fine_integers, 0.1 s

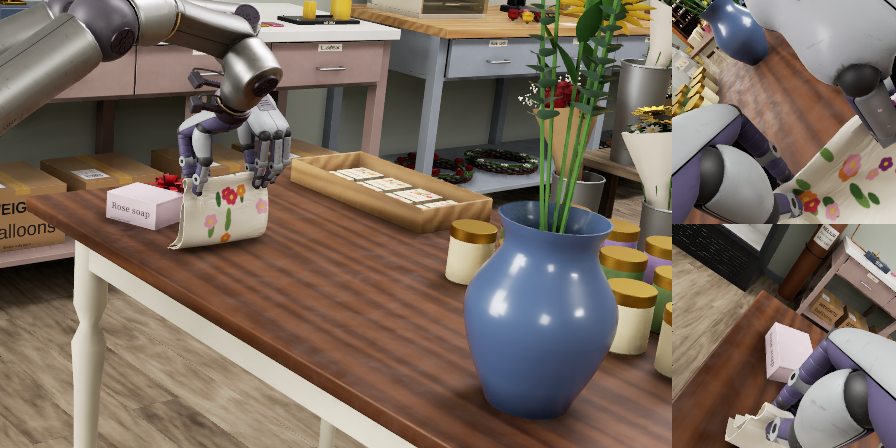R 534 85 118, -3 0 -100, -21 98 1, 0, tips 16 40 137, 23 55 138, 5 55 138, -12 53 134. L 660 116 117, 4 0 -100, -23 97 -1, 0, tips 16 -41 137, 23 -57 138, 6 -54 139, -12 -52 134. Camera -39 -1638 626, 42 86 -29, 91 -41 10
53351,8489,11841,3279,-30933,-123,0,1552,4025,13709,2268,5469,13798,550,5532,13751,-1191,5277,13393,66000,11634,11701,-3572,30860,-72,0,1608,-4054,13746,2285,-5656,13812,550,-5441,13901,-1189,-5247,13380

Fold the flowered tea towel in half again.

53938,5773,10141,3289,-30925,-76,0,2054,7216,12324,2067,3554,12993,550,4811,13367,-1240,5305,13374,66615,9020,9902,-3566,30841,-85,0,2010,-7284,12284,2136,-3829,12951,550,-4269,13256,-1240,-5314,13381
